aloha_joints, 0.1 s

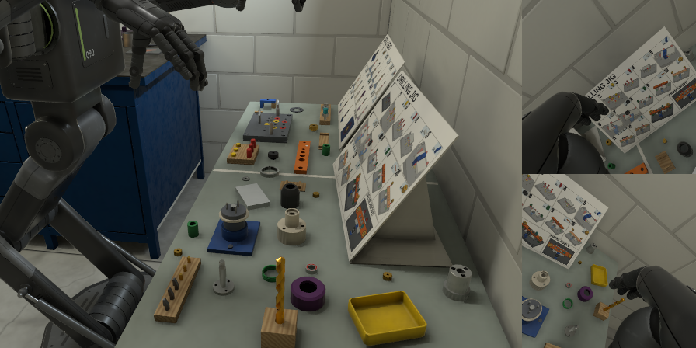R joints 85 81 -51 138 76 -95 59, 352 -315 1147, 7 -3 -100, 99 -12 8, 96, tips 15 -12 123, 21 106 124, 4 106 125, -13 107 122, -28 104 102. L joints 97 2 -56 85 53 -115 65, 481 -44 1231, 0 0 -100, -100 0 0, 96, tips 15 12 123, 21 -106 124, 4 -106 125, -13 -107 122, -28 -104 102. Torso joints 326. Base. Camera 602 -972 1334, -13 88 -46, 99 15 -1
[1.700, 0.042, -0.978, 1.490, 0.927, -2.004, 1.137, 1.00, 0.015, 0.012, 0.123, 0.021, -0.106, 0.124, 0.004, -0.106, 0.125, -0.013, -0.107, 0.122, -0.028, -0.104, 0.102, 1.479, 1.406, -0.882, 2.405, 1.331, -1.654, 1.028, 1.00, 0.015, -0.012, 0.123, 0.021, 0.106, 0.124, 0.004, 0.106, 0.125, -0.013, 0.107, 0.122, -0.028, 0.104, 0.102, 0.326, 0.000, 0.000, 0.000]

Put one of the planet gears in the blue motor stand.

[1.700, 0.042, -0.978, 1.490, 0.927, -2.004, 1.137, 1.00, 0.015, 0.012, 0.123, 0.021, -0.106, 0.124, 0.004, -0.106, 0.125, -0.013, -0.107, 0.122, -0.028, -0.104, 0.102, 1.486, 1.395, -0.880, 2.409, 1.377, -1.722, 1.105, 1.00, 0.015, -0.012, 0.123, 0.021, 0.106, 0.124, 0.004, 0.106, 0.125, -0.013, 0.107, 0.122, -0.028, 0.104, 0.102, 0.326, 0.000, 0.000, 0.000]
